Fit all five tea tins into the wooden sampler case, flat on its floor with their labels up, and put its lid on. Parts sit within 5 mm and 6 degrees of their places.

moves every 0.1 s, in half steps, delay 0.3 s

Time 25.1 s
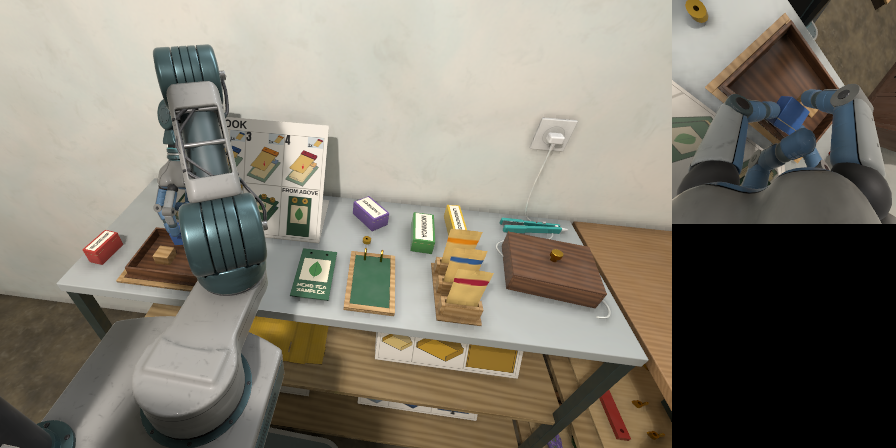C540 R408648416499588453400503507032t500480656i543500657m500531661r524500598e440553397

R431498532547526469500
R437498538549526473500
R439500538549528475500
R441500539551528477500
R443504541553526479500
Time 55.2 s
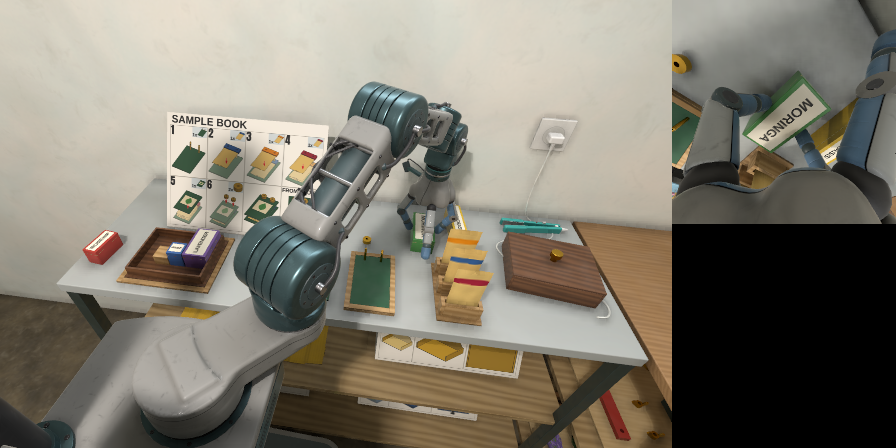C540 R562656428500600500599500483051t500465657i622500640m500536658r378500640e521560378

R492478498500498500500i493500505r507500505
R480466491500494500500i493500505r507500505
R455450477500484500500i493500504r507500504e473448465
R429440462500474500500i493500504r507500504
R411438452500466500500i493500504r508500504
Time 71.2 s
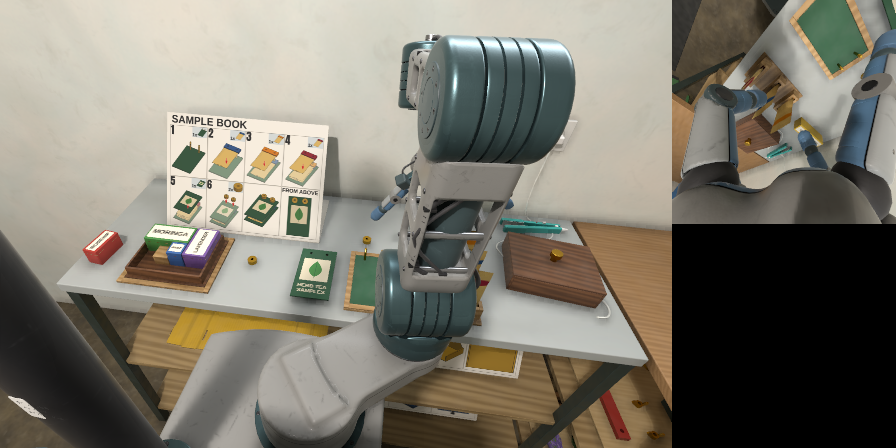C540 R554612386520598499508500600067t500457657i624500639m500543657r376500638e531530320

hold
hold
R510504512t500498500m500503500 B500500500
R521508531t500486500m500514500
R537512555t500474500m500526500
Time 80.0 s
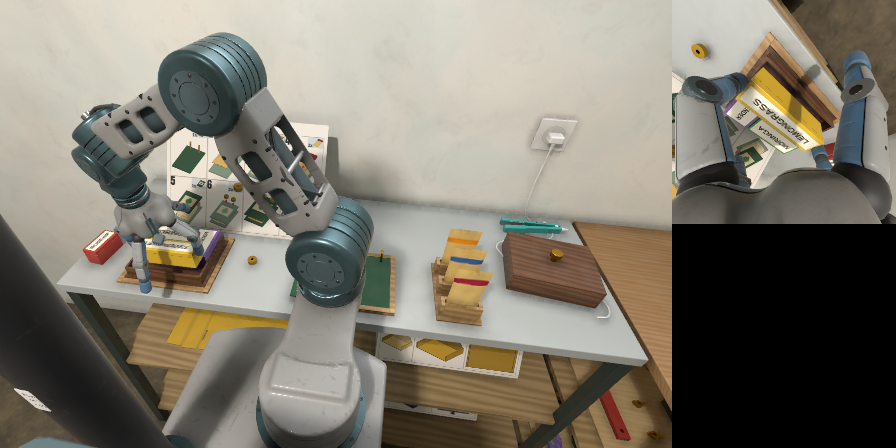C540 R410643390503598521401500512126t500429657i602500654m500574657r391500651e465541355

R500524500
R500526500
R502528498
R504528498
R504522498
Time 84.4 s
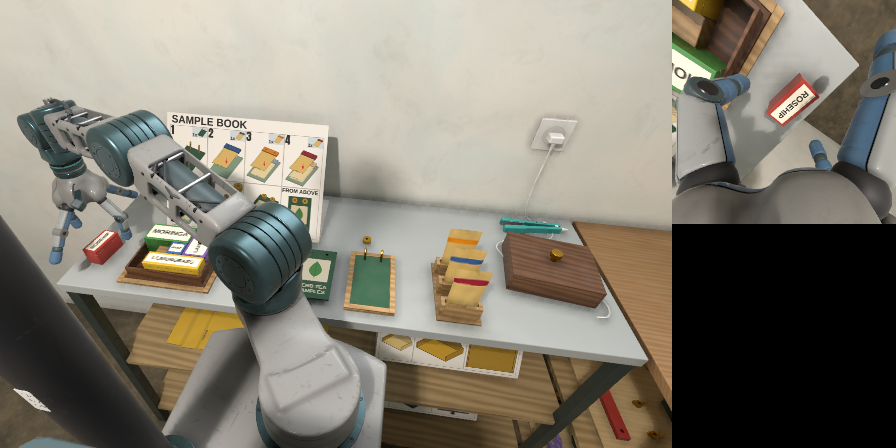C540 R362651411500600500403500525117t500433658i624500638m500569657r376500639e422574374

Rt500512500m500488500
Rt500512500m500488500
Rt500512500m500488500
Rt500505500m500488500
Rt500505500m500495500
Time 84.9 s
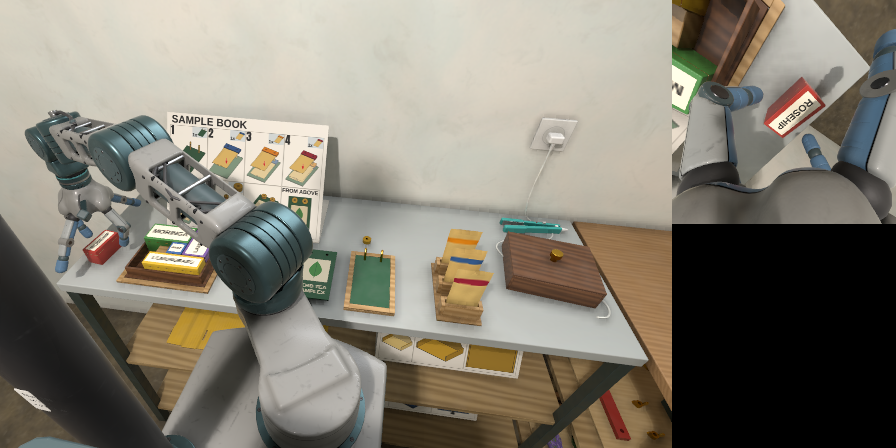C540 R362656411500600500403500525079t500452658i624500638m500551658r376500639e422576375

Rm500495500
Rt500505499i500500501m500496499
Rt500505500m500495500
Rt500505500m500495500
Rt500504500m500496500
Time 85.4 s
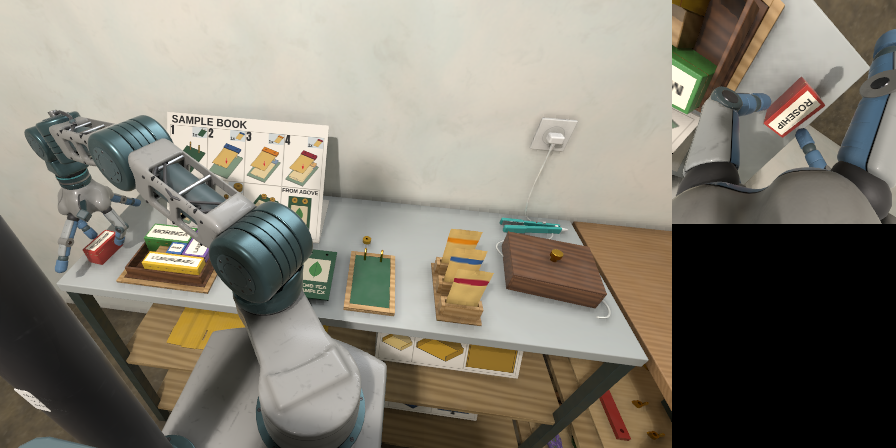C540 R361656411500600500403500525054t500464658i624500638m500537658r376500639e422576375

Rt500505500m500495500
Rt500505500m500495500
Rt500505500m500496500
Rt500505500m500495500
Rt500503499m500495498
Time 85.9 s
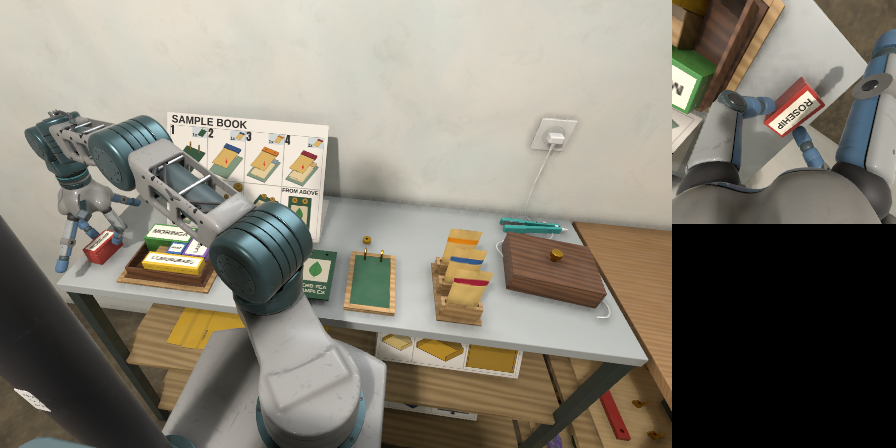C540 R361656411500600500403500525040t500472657i624500638m500530657r376500639e422576375

R500498500t500507496i497500503m500487494r503500502
R500490500t500512493i493500506m500480490r506500505
R500472498i493500506r507500506
R508454496t500512495i493500505r507500505
R528438489i493500505r507500505e534456495
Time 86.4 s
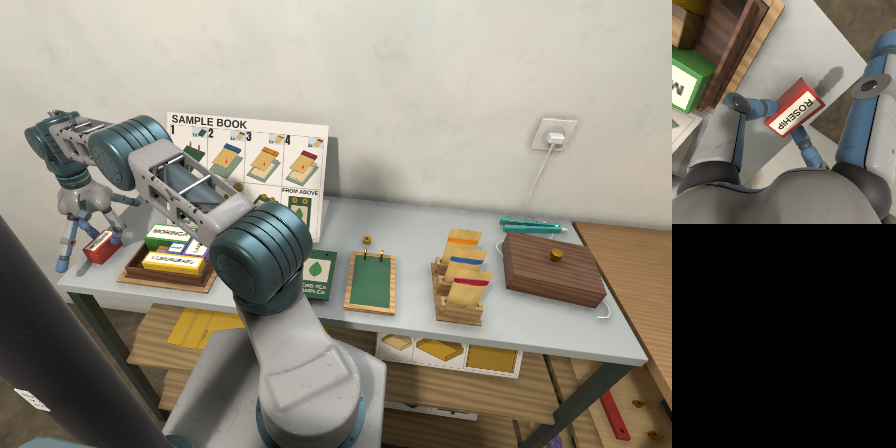C540 R361656411500600500403500525032t500475657i622500640m500527657r378500640e422576375

R556434481500498500500i493500505r507500505e562436494
R589450474500494500500i493500505r507500505
R603470469498488500500i493500505r507500505
R597484468498486498500i493500504r507500504
R577494474498486498500r507500504
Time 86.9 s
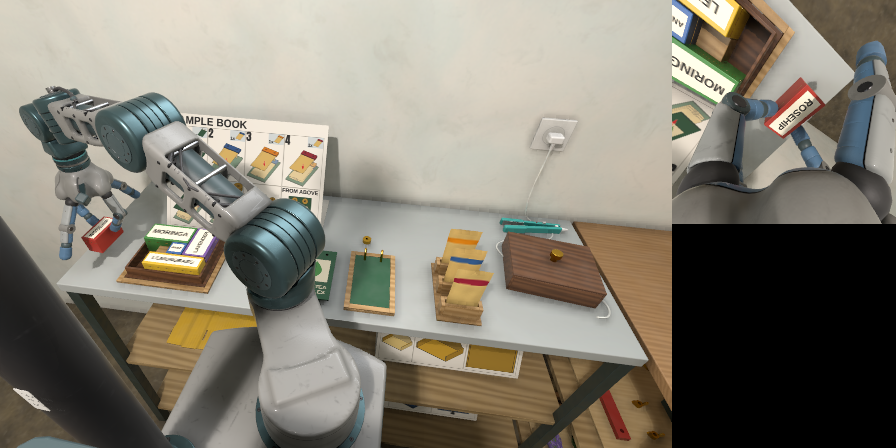C540 R370642408499600500403499523031t500476657i611500648m500526657r389500648e429566373

R548506483498488498500
R526512491i496500502m500481491r505500502
Ri495500502
R502502498r504500501
Ri496500502r502500501
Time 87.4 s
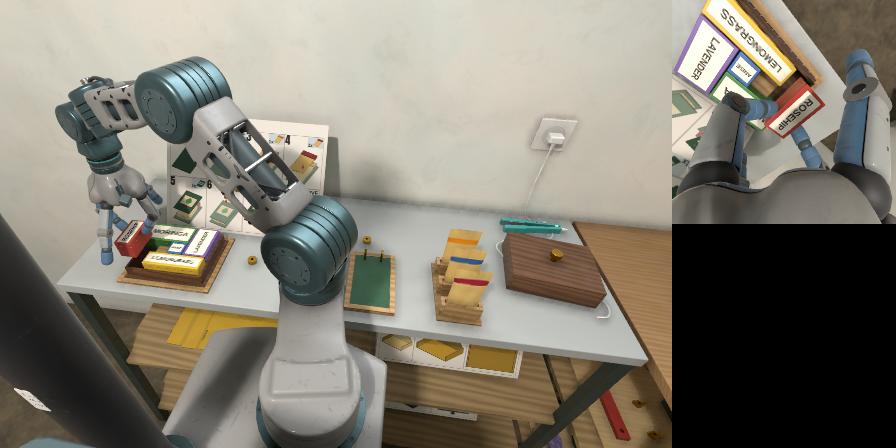C540 R389640402500600500401500512031t500476657i603500653m500526657r398500654e449552370

hold
R500502500498500500500
R502504502494500504500
R504506502494502504500
R504506502496502504500
R502508500498500502500
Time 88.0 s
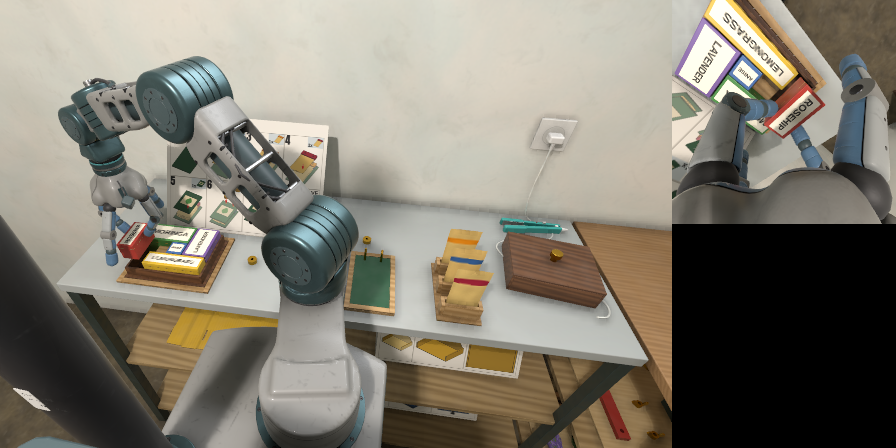C540 R390641402500600499401500512031t500476657i597500656m500526657r402500656e449552370

R502510500
R502514500
R502520500
R502524502
R502526502
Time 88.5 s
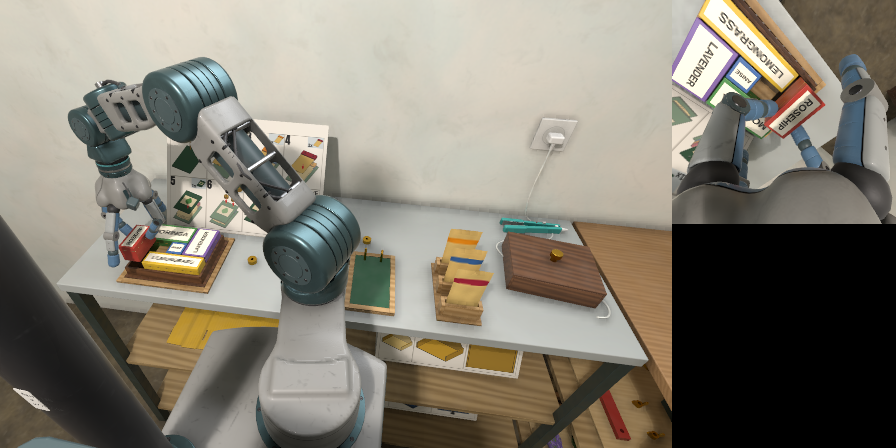C540 R390643402498600496401499513031t500476657i597500656m500526657r402500656e451552372

R500526502
R500528498
R500528498
R502520498
R502512498
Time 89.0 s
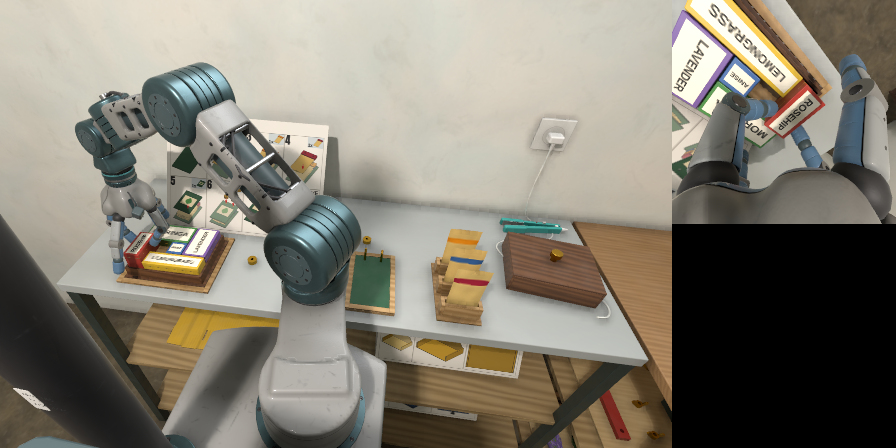C540 R391650403498600496401499513031t500476657i597500656m500526657r402500656e449555373

hold
hold
R500502500t500508497m500487495
Rt500502499m500497499
Rt500498500m500502500
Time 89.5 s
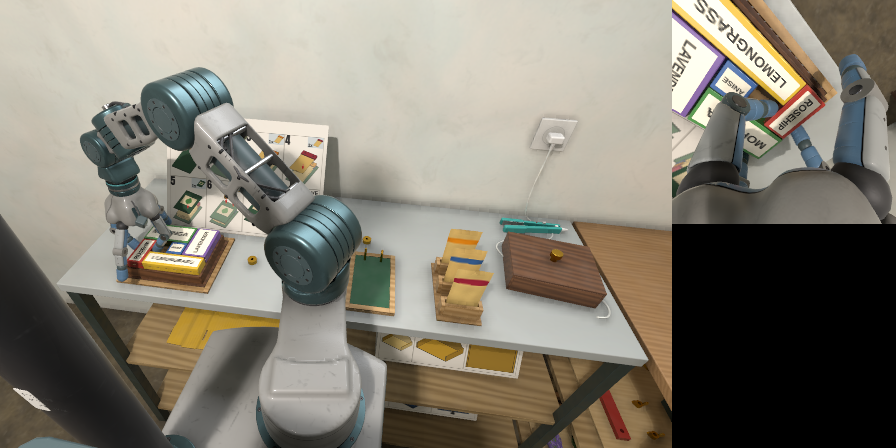C540 R391654402498600496401499513031t500476657i597500656m500526657r402500656e448556373

Rt500496500m500503500
Rt500493500i503500498m500505499r497500498
Rt500492501i515500492m500506500r486500492
Rt500491501i517500490m500503500r482500489
Rt500493502i517500488r484500490
R500494500t500494502i514500489r489500492
R500476502t500495502i510500492r492500494
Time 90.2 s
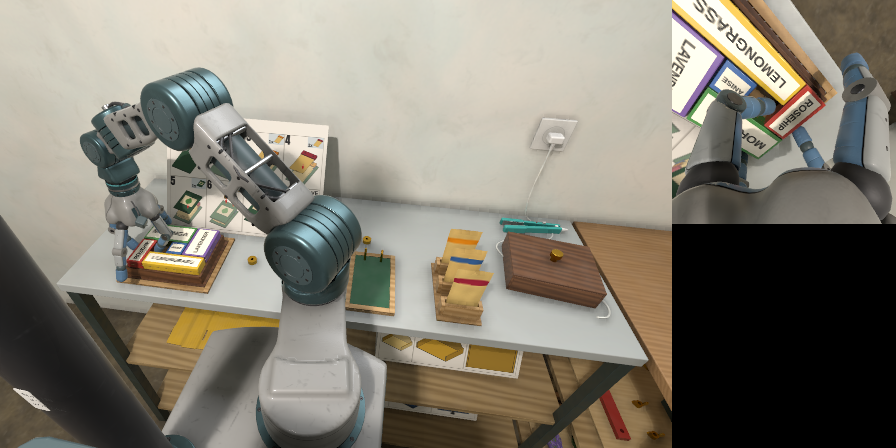C540 R391654402498600496401499513042t500470656i602500654m500532657r398500653e448556373

R502456502t500499500r493500494
R512450498t500503499i503500497
R518460496
R512478498i501500499
Rt500501500
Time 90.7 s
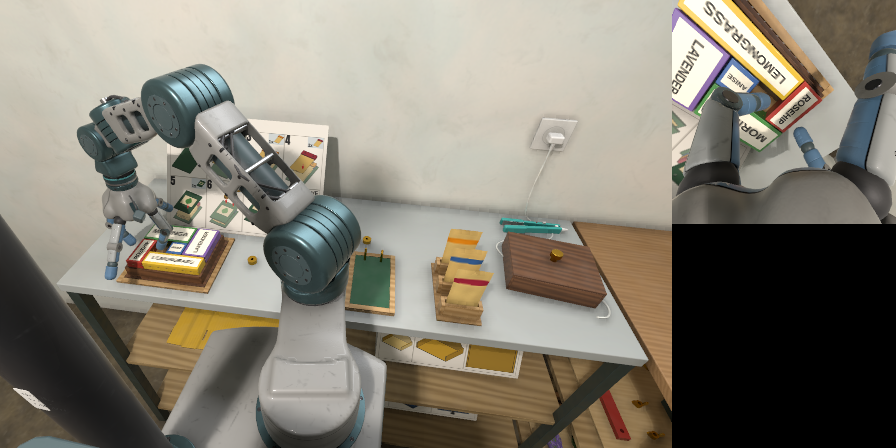C540 R391649402498600496401499513051t500463658i622500640m500533657r379500641e449554373

hold
hold
Rt500499501m500501501
Rt500489504i494500505m500512504r505500505
Rt500469505i484500512m500531506r515500512
